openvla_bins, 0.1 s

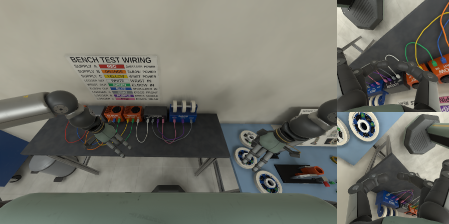R 405 179 548, -17 58 80, -59 59 -55, 15, tips 0 -17 129, 23 103 129, 0 16 130, -23 101 131. L -271 147 596, 16 55 82, -72 -50 48, 15, tips 0 17 129, 23 -103 129, 0 -16 131, -23 -100 131. Base. Head 0 51. Camera 702, 0 -63 -78

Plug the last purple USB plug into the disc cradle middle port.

128 128 128 128 128 128 31 128 128 128 128 128 128 128 128 128 128 128 128 110 131 122 128 133 136 31 128 128 128 128 128 128 128 128 128 128 128 128 128 128 128 128 128
